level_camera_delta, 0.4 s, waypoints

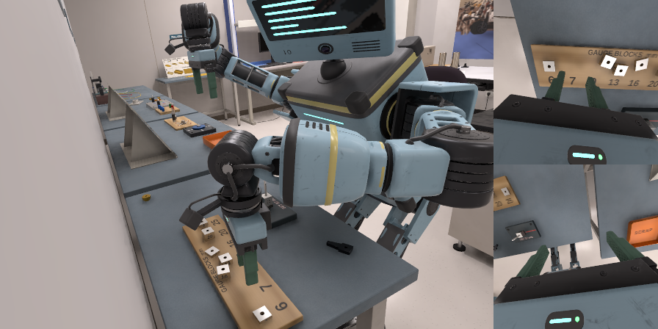R -139 141 959, 0 100 1, -46 -1 89, 110. L -35 372 432, -1 100 0, -28 0 96, 40. Base. Camera 439, -4 38 92, 100 10 0

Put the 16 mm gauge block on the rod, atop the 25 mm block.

R500500500 L486500514500456500500 B500500500
